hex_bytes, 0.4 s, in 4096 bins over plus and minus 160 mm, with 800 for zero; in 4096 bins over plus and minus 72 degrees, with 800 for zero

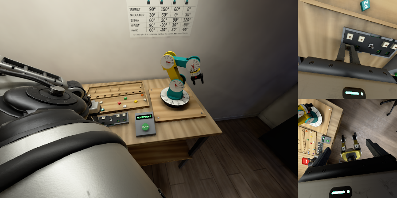R 284 -53 144, 0 100 0, 71 0 -71, 110. L -281 440 295, 0 100 0, 98 0 20, 14. Base. Head 45 43. Camera 483, 0 68 73, 100 0 0

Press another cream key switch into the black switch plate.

80080080080080080000080380085F800800800EC3800800800800800
